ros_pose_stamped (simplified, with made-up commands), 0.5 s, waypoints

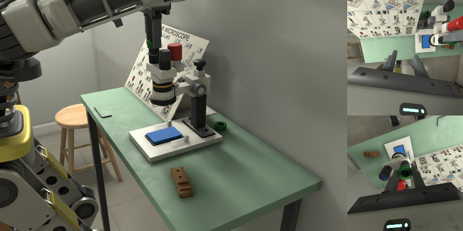R 360 -71 290, 1 0 -100, -2 100 0, 35. L 307 80 323, 34 -7 -94, -21 -98 0, 42. Base. Camera 78 -847 484, 36 82 -44, 92 -40 -1
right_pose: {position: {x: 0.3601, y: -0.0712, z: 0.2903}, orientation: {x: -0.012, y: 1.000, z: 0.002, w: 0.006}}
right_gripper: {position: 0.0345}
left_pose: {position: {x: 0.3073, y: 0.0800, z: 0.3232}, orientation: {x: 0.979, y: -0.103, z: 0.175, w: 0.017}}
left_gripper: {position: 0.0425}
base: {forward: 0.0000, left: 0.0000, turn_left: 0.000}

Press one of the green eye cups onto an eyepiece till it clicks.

right_pose: {position: {x: 0.3602, y: -0.0713, z: 0.2868}, orientation: {x: -0.012, y: 1.000, z: 0.002, w: 0.006}}
right_gripper: {position: 0.0485}
left_pose: {position: {x: 0.3072, y: 0.0800, z: 0.3229}, orientation: {x: 0.979, y: -0.104, z: 0.175, w: 0.017}}
base: {forward: -0.0002, left: 0.0000, turn_left: 0.000}
